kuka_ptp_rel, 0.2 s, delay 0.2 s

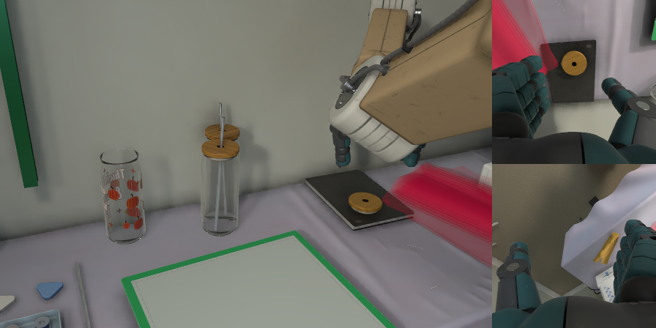R joints 56 16 63 19 -117 -80, 662 -241 227, 0 0 -100, 0 100 0, 156, tips 0 -96 181, 43 93 184, 14 93 184, -14 93 184, -43 93 184. L joints 41 35 65 -146 105 127, 612 438 146, 3 -3 -100, -63 78 -4, 99, tips 0 63 181, 43 -61 184, 14 -61 184, -14 -61 184, -43 -61 184. Torso joints 533. Camera -267 387 526, 84 30 -45, 36 -93 4

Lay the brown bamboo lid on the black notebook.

R: PTP_REL {A1 -0.02, A2 0.01, A3 0.05, A4 0.01, A5 -0.02, A6 0.01}
L: PTP_REL {A1 0.07, A2 -0.01, A3 -0.13, A4 -0.04, A5 -0.05, A6 -0.06}
L: GRIP(100.3)
